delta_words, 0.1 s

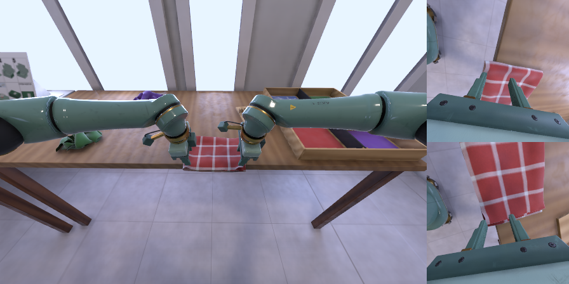R 99 382 350, -8 97 24, 2 -24 97, 48. L -91 381 352, 8 97 24, -1 -24 97, 48. Base. Head 0 42. Camera 432, 0 67 74, 100 0 0

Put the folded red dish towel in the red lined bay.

R right 3 up 7 near 12 tipaway 8 cw 1 tipright 2 L left 2 up 6 near 12 tipaway 8 ccw 1 tipleft 2 B500500500 E501500
